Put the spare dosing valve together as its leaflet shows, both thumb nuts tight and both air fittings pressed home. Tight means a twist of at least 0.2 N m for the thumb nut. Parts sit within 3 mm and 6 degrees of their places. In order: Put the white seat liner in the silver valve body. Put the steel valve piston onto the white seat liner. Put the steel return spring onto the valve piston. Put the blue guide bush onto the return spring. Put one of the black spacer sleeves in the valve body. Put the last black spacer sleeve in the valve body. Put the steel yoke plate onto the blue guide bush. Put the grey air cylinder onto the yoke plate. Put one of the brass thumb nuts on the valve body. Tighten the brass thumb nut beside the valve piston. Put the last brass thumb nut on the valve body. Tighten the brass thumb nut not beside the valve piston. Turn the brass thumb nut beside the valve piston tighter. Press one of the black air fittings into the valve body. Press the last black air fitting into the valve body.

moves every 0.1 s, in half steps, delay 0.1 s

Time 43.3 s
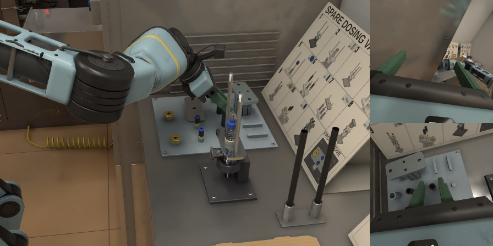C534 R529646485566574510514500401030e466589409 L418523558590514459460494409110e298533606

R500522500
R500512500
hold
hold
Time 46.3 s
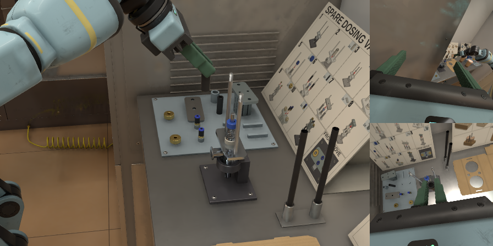C534 R514585421566574510514500401015e433562356 L418523558590514459460494409110e297533606

R528500505
hold
hold
hold
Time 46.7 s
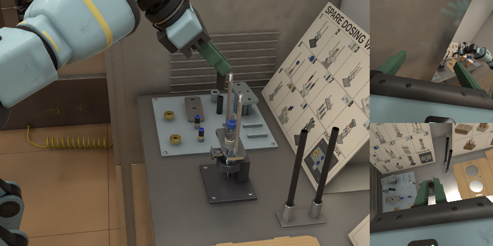C534 R518585422566574510514500401015e435563357 L418523558590514459460494409110e297533606

R518502501
R537502504
R544502505
R539504505
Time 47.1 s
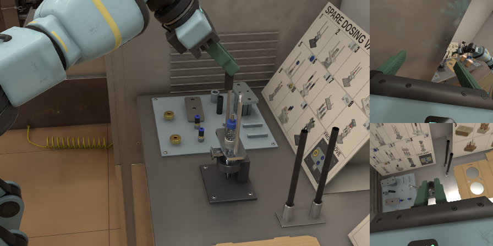C534 R524586422566574510514500401015e439563360 L418523558590514459460494409110e297533606

R525510502
R509514500
R502516499
R500520500
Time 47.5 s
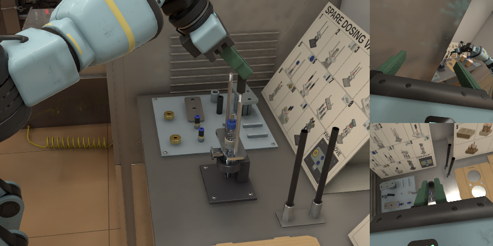C534 R527588423566574509514500401015e441564361 L418523558590514459460494409110e297533606

R500534500
R500550500
R500562500
R500568500e497508497
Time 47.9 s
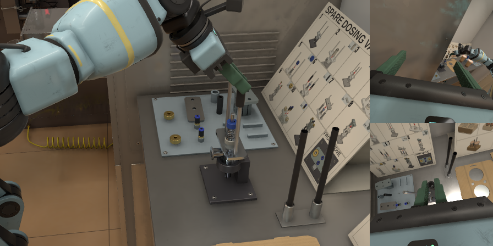C534 R527598423566574509514500401015e440566361 L418523558590514459460494409110e297533606

R498570501e497508497
R497570499e497512499
R497572499
R498570501
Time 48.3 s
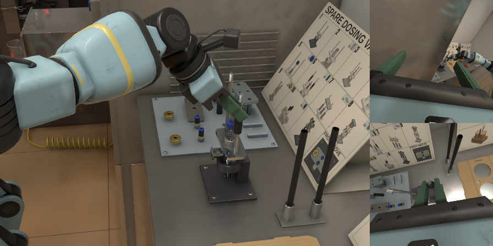C534 R527614423567574510514500401015e439569360 L418523558590514459460494409110e297533606

R498556501
R497536499
R497518499
hold
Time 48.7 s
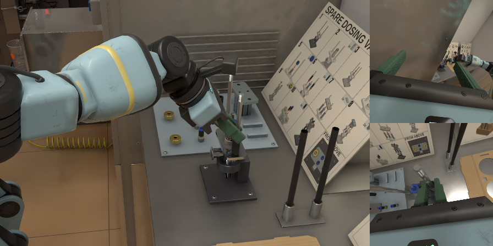C534 R528622423567574510514500401015e440571361 L418523558590514459460494409110e297533606

hold
hold
R497500499500500500510
R497500499500500500509
hold
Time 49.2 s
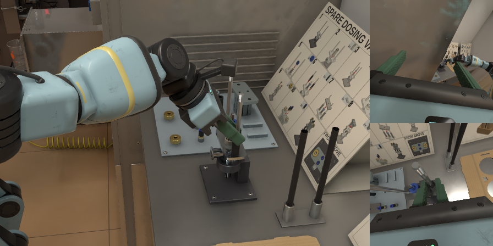C534 R527623423567574510515500401024e440571361 L418523558590514459460494409110e297533606

R502498499
hold
hold
hold
R481488497
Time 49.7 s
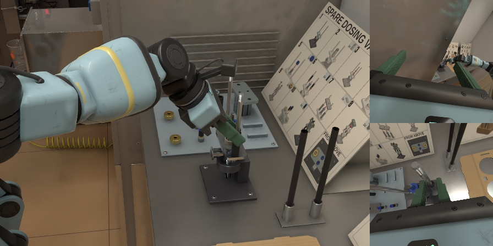C534 R527622423567574510514500401024e440571361 L418523558590514459460494409110e297533606

R459474496
R436460493
R423454499
R440470533
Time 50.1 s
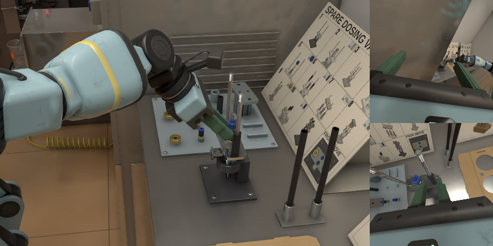C534 R517616422567574510514500401024e432568355 L418523558590514459460494409110e297533606

R465494570
R497518593e567518549
R518530601e582522569
R525534603
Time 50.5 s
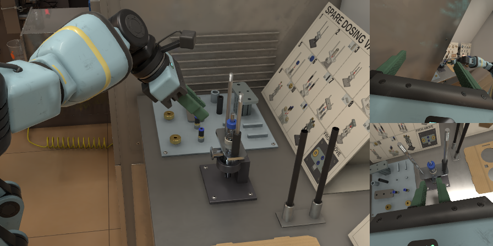C534 R512616437567574510514500401024e444571364 L418523558590514459460494409110e298533606

R524534601
R522536602499500498500
R523536603
R523538603e550526596
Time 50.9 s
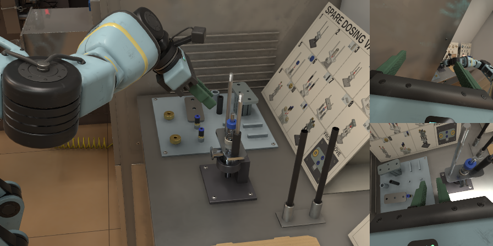C534 R517624459567574509514500401024e458578383 L418523558590514459460494409110e297533606

R524536601e542522597
R525532603e534524599
R523536599e528526599
R523534597e521524598
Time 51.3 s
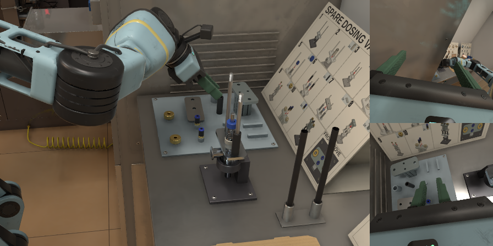C534 R522632482567574509514500401024e466583405 L418523558590514459460494409110e297533606

R522536591e512524593
R516534567501500497500e504520570
R509532535
R504518514
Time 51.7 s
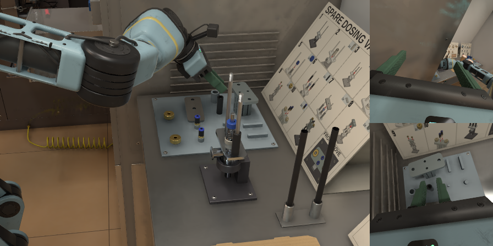C534 R526639498567573509514499401024e468588421 L418523558590514459460494409110e297533606

hold
hold
R499502498
R499504498500500500508
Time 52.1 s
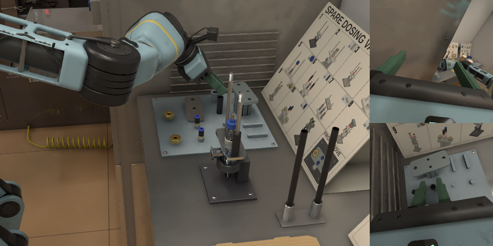C534 R526641499568573509514500401024e468588421 L418523558590514459460494409110e297533606

R502512499
R502520499501500502500
R500526500
R501526502
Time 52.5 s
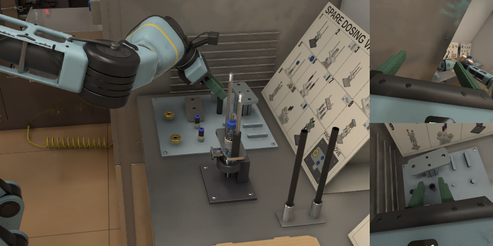C534 R527645499567574510514500401032e467590422 L418523558590514459460494409110e298533606

R501524502
R498522501
hold
R500504500
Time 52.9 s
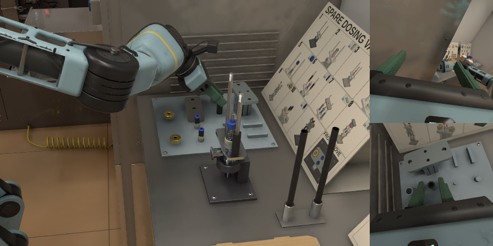C534 R526649499567574510514500401032e466592422 L418523558590514459460494409110e298533606

hold
hold
R500500500500500500468
hold
hold
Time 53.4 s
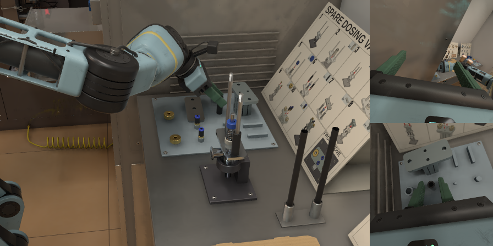C534 R527649499567574510514500401019e466592422 L418523558590514459460494409110e298533606

hold
hold
hold
R499480498
R499460494
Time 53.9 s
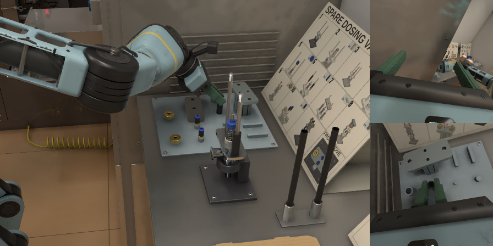C534 R526648499567574510514500401015e467592422 L418523558590514459460494409110e298533606

R497446477
R492440456500500500500
R488432438e500460430
R485430426
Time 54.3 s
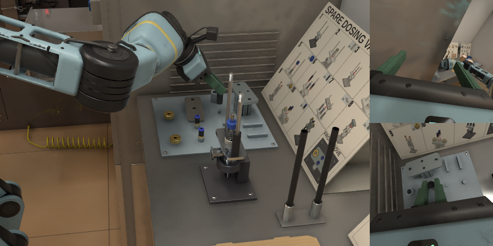C534 R525634491567573510514501401015e467585411 L418523558590514459460494409110e297533606

R486426423
R484428424
R486426423
R485426421
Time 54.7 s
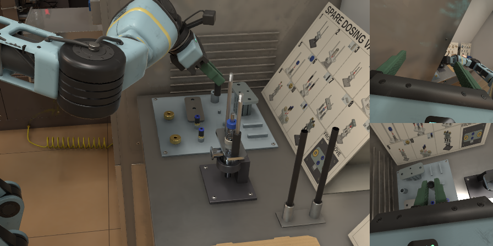C534 R522618474568573510514500401015e464577394 L418523558590514459460494409110e298533606

R486426423
R486424423e468458431
R484426424e462458433
R484426424
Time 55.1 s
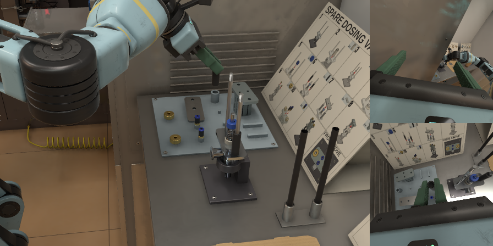C534 R518602457567573510514500401015e457569379 L418523558590514459460494409110e298533606

R487426425
R487436429
R490446446
R493464464
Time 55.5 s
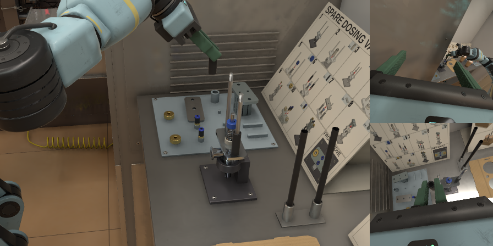C534 R515588443567573510514500401015e448564368 L418523558590514459460494409110e297533606

R498484481
R501494493
hold
hold
R518500505
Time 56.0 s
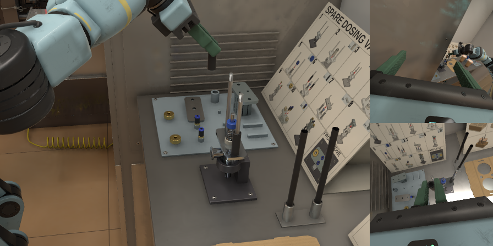C534 R515586440567573510514500401015e447563366 L418523558590514459460494409110e297533606

R536500508
R544502507
R542504506
R526510504
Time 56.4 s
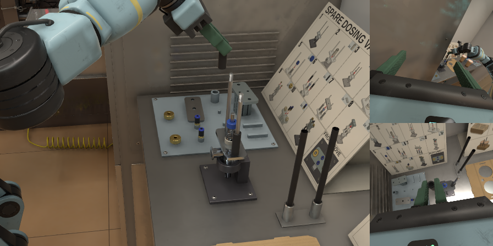C534 R523586441567573510514500401015e450563370 L418523558590514459460494409110e297533606

R510514502
R500516500
R500518500
R500532500
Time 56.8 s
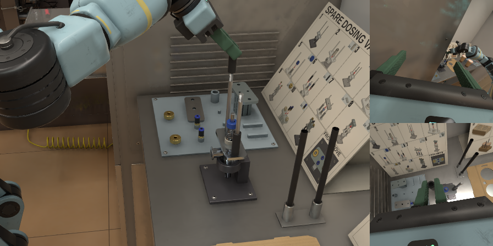C534 R525589442567573510514500401015e450565371 L418523558590514459460494409110e297533606

R500550500
R500562500e495512493
R500570500
R500570500
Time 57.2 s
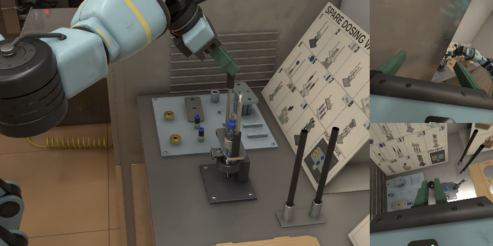C534 R525600442567573509514500401015e450568370 L418523558590514459460494409110e298533606

R500572500
R500572500
R500568500
R500554500
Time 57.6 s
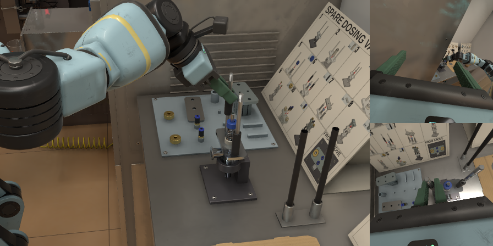C534 R525616442567573510514500401015e449573370 L418523558590514459460494409110e297533606

R500538500
R498518501
hold
hold
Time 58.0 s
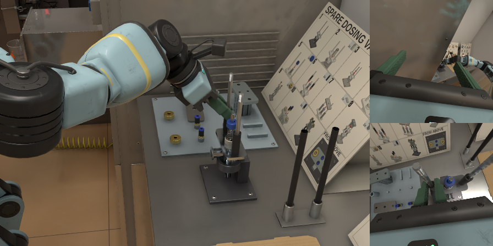C534 R525622442567573510514500401015e449575370 L418523558590514459460494409110e297533606

R500500500
R500500500500500500510
R500500500500500500509
hold
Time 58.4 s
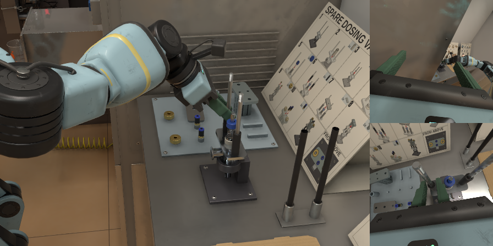C534 R525622442567573510514500401024e449575370 L418523558590514459460494409110e297533606

hold
R497498499
R483492496
R467484495
R463482494
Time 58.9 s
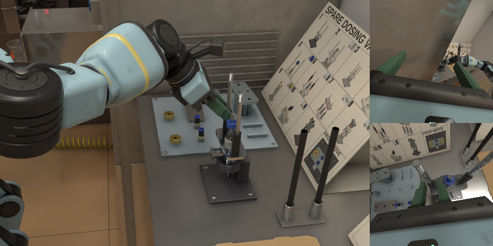C534 R522621441567573510514500401024e448574368 L418523558590514459460494409110e298533606

R465484495
R479490496
hold
hold
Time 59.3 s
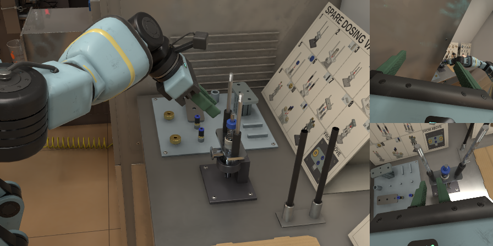C534 R516618441568573510514500401024e445573366 L418523558590514459460494409110e298533606

hold
R500480504500498500534e503486501
R500464509501494502500
R499466522501484502500
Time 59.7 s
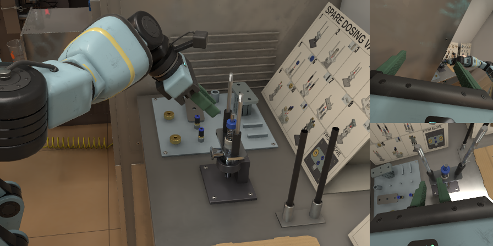C534 R516615441567573511515500401039e446571366 L418523558590514459460494409110e297533606

R498480536499472503500
R498484546500466500500
R497486549500464500500
R495486548501464502500
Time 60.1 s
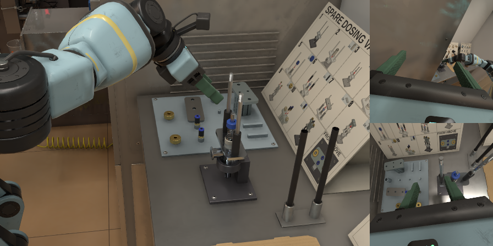C534 R516611449563574524535500406058e447570367 L418523558590514459460494409110e298533606

R493486549501462502500
R495486548501464502500
R495486548501464502500
R495490548500464500500
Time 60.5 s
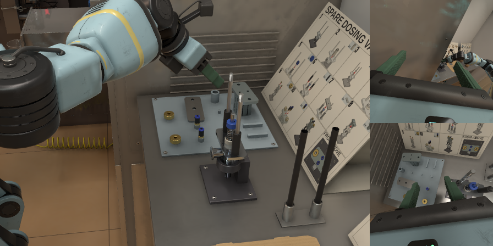C534 R515608460553575540559501419058e450570370 L418523558590514459460494409110e297533606

R494496546498464501500
R494506546499462503500e518496522
R493516544501464502500
R493528544500464500500
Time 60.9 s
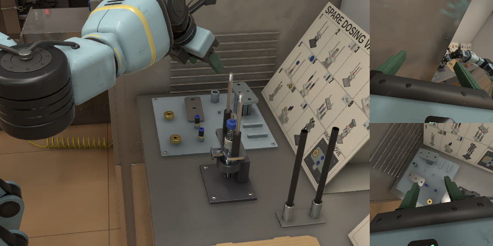C534 R513608470540576552579501439058e454570375 L418523558590514459460494409110e297533606

R491540545498464501500
R493546544498464501500
R493548544500464500500
R490552543500462500500
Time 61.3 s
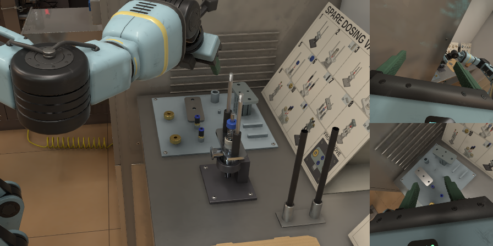C534 R512617480524576560593501462058e458574382 L418523558590514459460494409110e297533606

R492550543500464500500
R492552543498464501500
R492552543498464501500
R492556541500464500500
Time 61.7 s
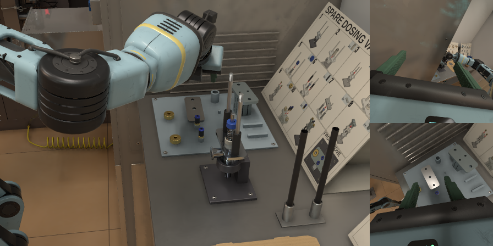C534 R510628489506577564599501489058e463581393 L418523558590514459460494409110e297533606

R492564536500468500500
R495574524500478500500
R498578512499490498500
R499566503
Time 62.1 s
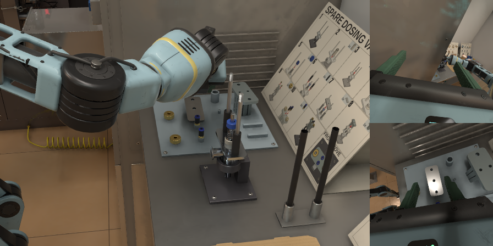C534 R509643496493577563600501509058e464590403 L418523558590514459460494409110e297533606

R500546500
R500524500500500500500
R500508500
hold
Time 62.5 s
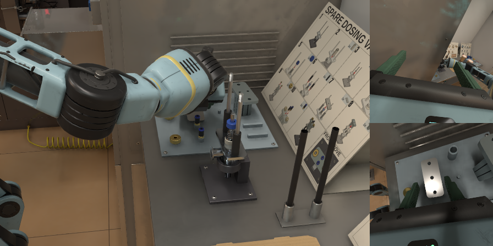C534 R509651496493577563600501510058e463593404 L418523558590514459460494409110e297533606

hold
R501512497499500498500
R503524497498500496500e501502502
R503528497
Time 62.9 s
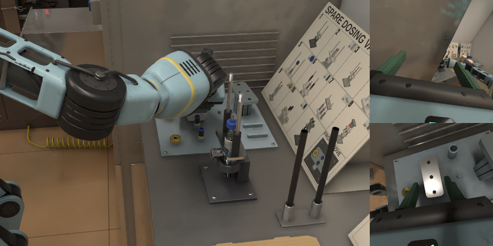C534 R509654495494578563600500510058e463593404 L418523558590514459460494409110e297533606

R502522499
R500514500
hold
hold
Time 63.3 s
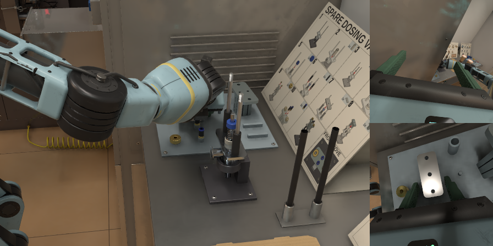C534 R509657495495578563600499510058e463594405 L418523558590514459460494409110e297533606

hold
R500500500500502500460
R500500500500502500460
R499500498500500500460
R499500498500500500490
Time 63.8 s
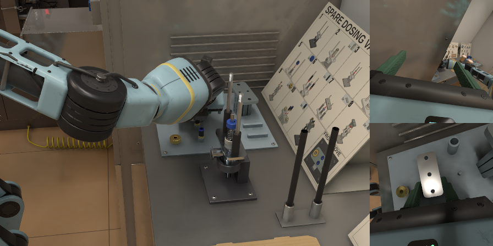C534 R509657495495578563600499509044e463594405 L418523558590514459460494409110e297533606

R500500500500500500490
R500500500500500500490
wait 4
R500480500
R500458500
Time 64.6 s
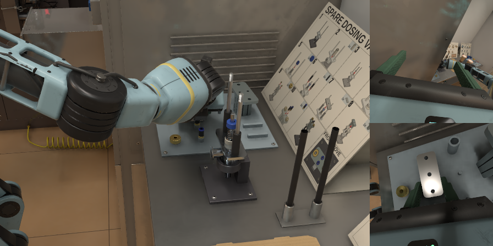C534 R509656495495578563600499509044e463594404 L418523558590514459460494409110e298533606

R501432502
R500422500
R501414497
R499416492
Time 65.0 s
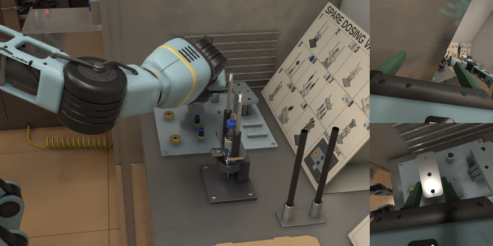C534 R509640495495578563600499509044e464586401 L418523558590514459460494409110e297533606

R500416485
R500418474498498501500
R500422461
R499424448
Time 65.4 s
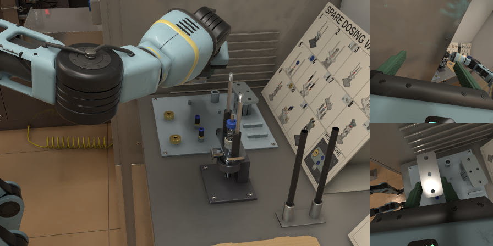C534 R509622489495578562600499510044e464579395 L418523558590514459460494409110e297533606

R498432431497500499500
R499438418496498500500e479464446
R498448409496498500500e473468444
R499456407496498500500e470476446
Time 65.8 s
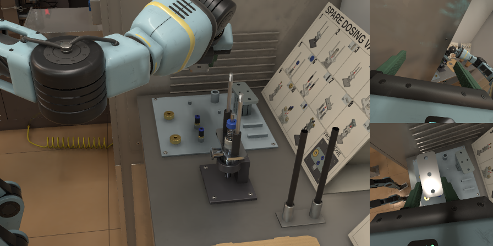C534 R509609472495580560599499510044e459571383 L418523558590514459460494409110e298533606

R499460407e466482447
R500460404498498501500e466482452
R499460402496498500500
R500460404496498500500
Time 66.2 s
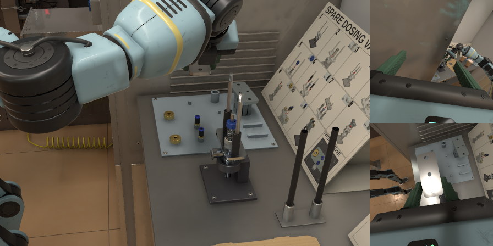C534 R509600451495582557599499511044e452567372 L418523558590514459460494409110e297533606

R498462405496498500500
R501462406496498500500
R510470408496498500500
R520484421496498500500
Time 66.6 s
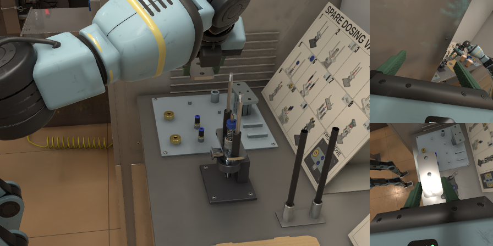C534 R509593431494584554599499513044e446565366 L418523558590514459460494409110e297533606

R528502455
R529516487
R519516503
hold
